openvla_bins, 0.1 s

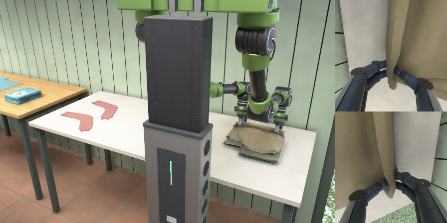R 633 113 1708, 19 73 66, 44 -66 61, 4, tips 0 -11 143, 12 10 145, -12 10 145. L 451 77 1799, 18 74 65, -44 65 -62, 5, tips 0 11 143, 12 -12 145, -12 -11 145. Base. Camera 856, -2 -92 -39

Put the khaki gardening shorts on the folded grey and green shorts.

129 126 128 126 128 128 46 128 128 128 128 127 128 128 127 128 129 126 129 128 128 128 47 128 127 128 128 128 128 128 129 128 128 128 128
